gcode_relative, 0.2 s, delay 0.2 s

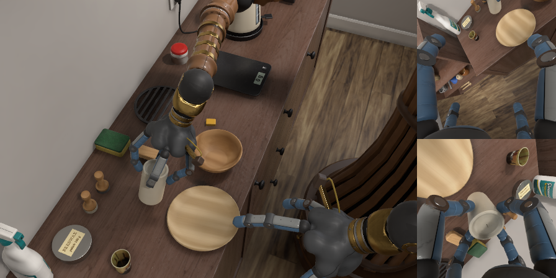R 866 -96 966, 48 8 -88, 74 -57 35, 64, tips 0 -45 178, 40 0 178, 0 40 178, -43 0 178. L 718 280 1121, 52 -43 -74, -65 -76 0, 195, tips 0 110 179, 110 0 179, 0 -110 179, -110 0 179. Camera 996 584 1981, -24 -57 -79, -92 39 0

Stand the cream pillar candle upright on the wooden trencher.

T1 G91 G1 X-28.0 Y34.2 Z-2.4 A-1.4 B4.1 C3.0 S49.5
